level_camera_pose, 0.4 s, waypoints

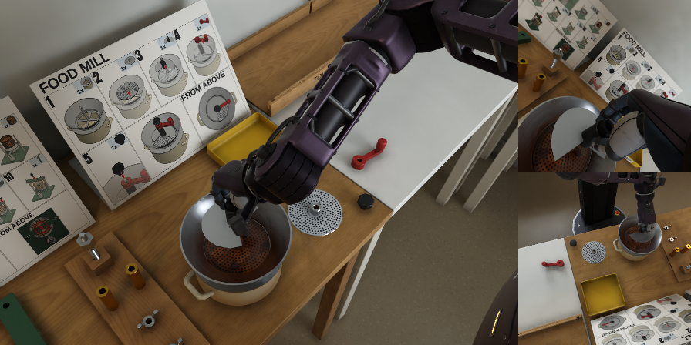R -42 589 380, 0 100 0, -69 0 72, 16, tips 12 25 104, 20 55 105, 4 54 105, -9 36 47, -18 35 43. Base. Camera 804, 0 79 61, 100 0 0
R490647345500600500431500572016t500500500i500500500m500500500r500500500l500500500 B500500500

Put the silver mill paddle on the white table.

R489641345500600500431500572001t506531485i497482492m500485493l501499501
